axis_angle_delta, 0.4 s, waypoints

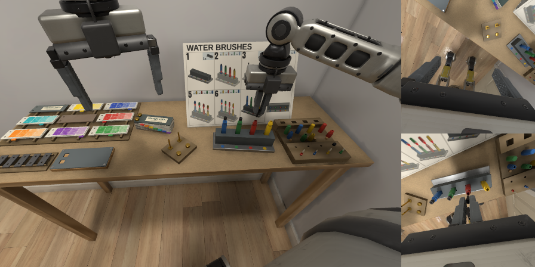R 407 -355 155, 0 0 -100, -47 -88 0, 9. L 403 -15 292, 0 0 -100, 0 -100 0, 110. Camera 114 -33 449, 65 -29 -71, -41 -91 0

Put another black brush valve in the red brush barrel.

right position: 0.0 0.0 -1.0; gripper: 0.0
left position: 0.0 0.0 0.0
